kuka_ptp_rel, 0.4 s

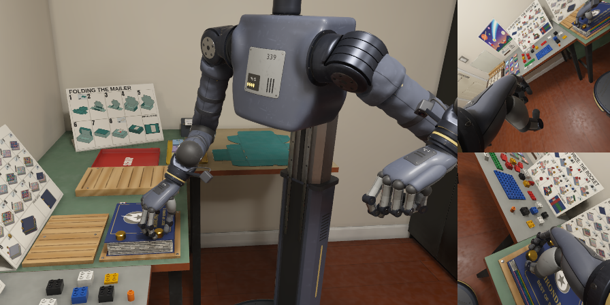R joints -5 23 -41 121 -15 -75 47, 377 -105 70, 3 -2 -100, 100 2 3, 26, tips 16 26 124, 24 67 125, 6 68 125, -10 43 56, -22 42 51. L joints -47 34 73 135 93 -90 -33, 229 435 303, 0 0 -100, -88 48 0, 22, tips 16 -21 107, 17 -73 108, 6 -44 74, -10 -40 66, -21 -39 60. Torso joints 810. Base. Camera 823 685 631, -61 -71 -35, -76 65 2

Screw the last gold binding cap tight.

R: PTP_REL {A1 12.84, A2 16.88, A3 -7.29, A4 -1.91, A5 34.77, A6 18.41, A7 -29.25}
R: GRIP(35.6)
R: SET_thumb({thumb_x 0.0, thumb_y -1.8, thumb_z 0.0})
R: SET_index({index_x 0.0, index_y 1.9, index_z 0.0})
R: SET_middle({middle_x 0.0, middle_y 1.8, middle_z -0.1})
R: SET_ring({ring_x 0.1, ring_y -1.7, ring_z 6.0})
R: SET_little({little_x 0.2, little_y -1.2, little_z 4.3})
L: PTP_REL {A1 -0.02, A2 -0.09, A3 0.10, A4 -0.20, A5 0.11, A6 -0.06, A7 -0.26}
L: GRIP(21.9)
